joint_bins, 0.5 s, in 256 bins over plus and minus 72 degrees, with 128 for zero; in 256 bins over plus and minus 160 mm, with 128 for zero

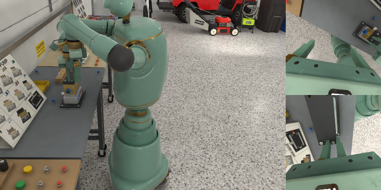R joints 109 1 -92 97 -113 104 158, 383 74 1007, 0 0 -100, -100 9 0, 18. L joints 141 65 -104 128 -103 122 -156, 350 271 1122, 0 0 -100, 5 -100 0, 110. Torso joints 296. Base. Camera 331 1276 1567, -24 -84 -49, -97 25 4

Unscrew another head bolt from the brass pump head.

128 128 128 128 128 128 128 16 128 128 128 128 128 128 128 255 128 128 128 128
